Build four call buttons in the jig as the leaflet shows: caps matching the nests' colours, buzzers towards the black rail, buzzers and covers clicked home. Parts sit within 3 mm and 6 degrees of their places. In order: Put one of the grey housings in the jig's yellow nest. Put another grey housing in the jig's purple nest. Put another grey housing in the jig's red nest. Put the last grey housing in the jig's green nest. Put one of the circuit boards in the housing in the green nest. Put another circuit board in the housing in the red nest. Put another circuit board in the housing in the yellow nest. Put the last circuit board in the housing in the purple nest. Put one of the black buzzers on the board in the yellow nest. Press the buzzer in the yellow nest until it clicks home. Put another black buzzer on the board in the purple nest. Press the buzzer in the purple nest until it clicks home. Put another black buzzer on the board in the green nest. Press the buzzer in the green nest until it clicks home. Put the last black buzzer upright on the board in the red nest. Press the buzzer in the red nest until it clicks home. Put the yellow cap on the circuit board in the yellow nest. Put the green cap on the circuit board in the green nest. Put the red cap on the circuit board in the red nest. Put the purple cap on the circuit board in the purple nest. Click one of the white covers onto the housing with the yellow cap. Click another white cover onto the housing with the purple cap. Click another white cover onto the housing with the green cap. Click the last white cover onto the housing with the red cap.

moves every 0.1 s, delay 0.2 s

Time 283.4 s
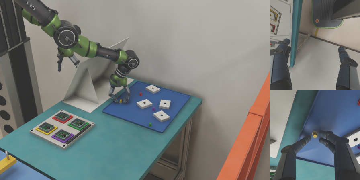C530 R483698575508600496600492505021t500481645i512518646m488518647e425600551 L407683634511599495408512537126t500575645i512426647m488426647e342594659

hold
Rt500504500i500496500m500495500
Rt500504500i500495500m500494500
Rt500504500
Rt500500501i500499500m500499500
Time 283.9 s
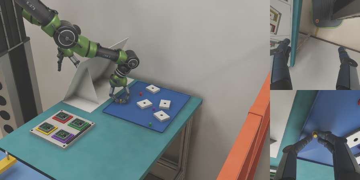C530 R483698575508600496600492505012t500485645i512514646m488514647e425600551 L407683634511599495408512536126t500575645i512426647m488426647e342594659

Rt500504499i500497499m500497499
Rt500505498i500496499m500496498
Rt500506498
R499500500i500495499m500497499
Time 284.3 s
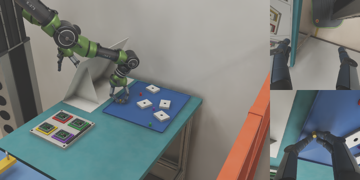C530 R483698575508600496600492505006t500488645i512512646m488510646e425600551 L407683634511599495408512536126t500575645i512426647m488426647e342594659

R499499500t500503499i500495498
R499498500i500494498
R499495499m500499500
R500489497
